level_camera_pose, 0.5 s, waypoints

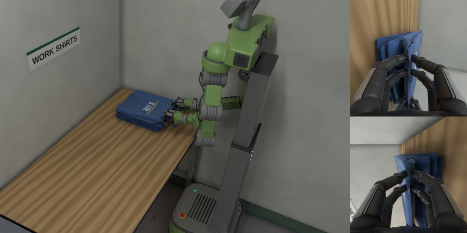R 111 1299 1899, -83 34 45, 30 94 -16, 2, tips 18 -8 147, 18 10 147, -18 9 148, -18 -8 148. L 44 1298 1739, -82 34 45, -30 -94 16, 1, tips 18 9 144, 18 -8 143, -18 -7 144, -18 11 144. Base. Camera 2195, 5 59 80, 100 -9 0
R528825725417534545530594484002t500500500i500500500m500500500r500500500 L511824685418534545470406516001t500500500i500500500m500500500r500500500 B500500500

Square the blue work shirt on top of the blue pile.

R529826724417534545530594484000t500532478i500456468m500455466r500544466 L513826684418534545470406516000t500476485i500533477m500535476r500464476
